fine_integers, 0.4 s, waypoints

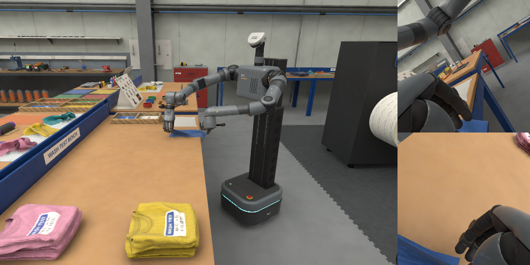R 707 -122 49, -12 -13 -98, 70 69 -17, 20, tips 17 28 124, 25 65 124, 6 65 124, -14 65 121. L 506 13 45, -29 -43 -86, 26 83 -50, 21, tips 17 -28 124, 25 -66 125, 6 -66 125, -14 -66 121. Base. Camera 1422 1278 606, -52 -78 -35, -83 55 1
70717,-12231,4913,-11832,-28308,2504,2047,1674,2835,12374,2519,6542,12440,560,6523,12442,-1424,6547,12080,50630,1263,4549,-4843,-27946,7153,2143,1686,-2779,12376,2522,-6579,12483,560,-6566,12490,-1429,-6599,12062,0,0,0

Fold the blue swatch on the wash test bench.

71299,-12091,6660,-12047,-28564,1519,3733,1680,2007,12376,2636,7270,12443,560,7349,12444,-1539,7372,12082,50425,3079,5455,-4857,-27935,7156,3719,1690,-2029,12374,2632,-7335,12474,560,-7340,12489,-1532,-7334,12063,-1,-2,-4
